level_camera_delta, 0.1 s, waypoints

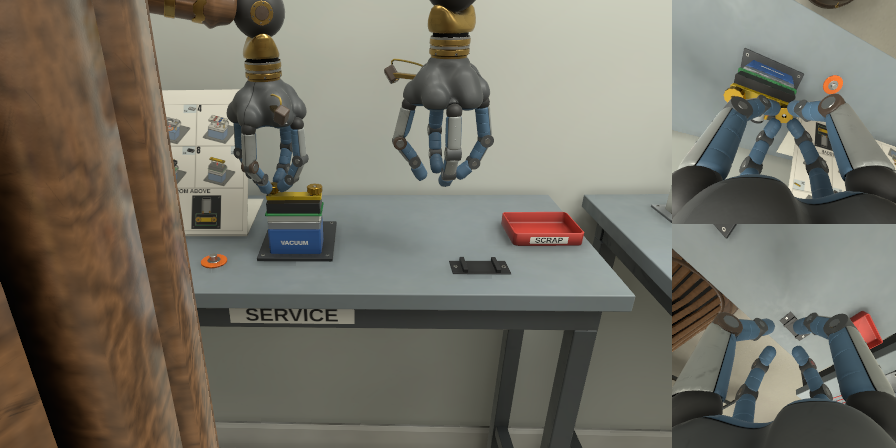R 168 287 811, 0 100 0, 100 0 3, 44, tips 0 -32 179, 32 0 179, 0 32 179, -32 0 179. L -122 324 871, 0 100 1, -43 1 -90, 21, tips 0 21 177, 20 -1 178, 0 -20 177, -20 0 177. Base. Camera 465, -1 43 90, 100 2 0

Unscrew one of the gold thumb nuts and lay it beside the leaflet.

R499500500500500500499i500500500m500500500r500500500 L499502499499453499486t500484490i472500483m500524485r524501485 B500500500
